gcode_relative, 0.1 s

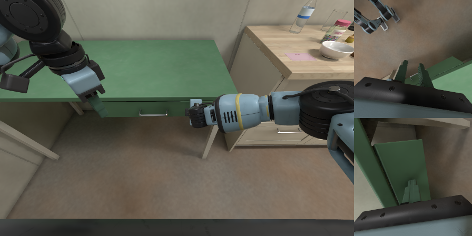R 670 -80 747, 76 0 -65, -65 -1 -76, 0. L 448 205 988, -1 -1 -100, 70 72 -1, 28. Base. Head 0 51. Camera 208 0 1246, 63 0 -78, 0 -100 0

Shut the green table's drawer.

T1 G91 G1 X-4.0 Y1.0 Z0.0
